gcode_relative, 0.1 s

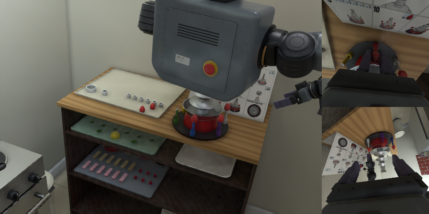R 376 -182 269, 7 76 -64, -100 9 0, 94. L 500 198 112, 1 0 -100, 19 -98 0, 28. Base. Camera -896 -429 861, 73 48 -49, 58 -81 7

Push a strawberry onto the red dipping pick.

T2 G91 G1 X1.1 Y0.1 Z-3.3 A0.0 B0.0 C0.0 S23.0
